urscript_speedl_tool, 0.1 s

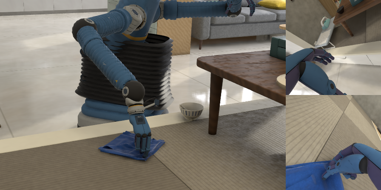R 15 731 1480, -2 100 9, 30 9 -95, 9, tips 17 24 144, 15 62 142, 6 34 81, -9 31 71. L 551 322 2448, 0 100 0, -94 0 33, 116, tips 15 27 139, 23 -111 142, 6 -111 142, -10 -112 137. Camera 749, 1 32 95, 100 -2 0

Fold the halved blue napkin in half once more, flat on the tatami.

speedl(in_tool([0.001, 0.003, 0.004, 0.02, 0.01, 0.00]), a=5) # right
rq_move(230) # right
set_thumb([-0.012, 0.001, 0.019]) # right
set_index([0.000, 0.000, 0.000]) # right
set_middle([-0.003, -0.001, -0.014]) # right
set_ring([0.000, 0.000, 0.000]) # right
speedl(in_tool([0.000, 0.000, 0.000, 0.00, 0.00, 0.00]), a=5) # left
rq_move(0) # left
set_thumb([0.000, 0.000, 0.000]) # left
set_index([0.000, 0.000, 0.000]) # left
set_middle([0.000, 0.000, 0.000]) # left
set_ring([0.000, 0.000, 0.000]) # left
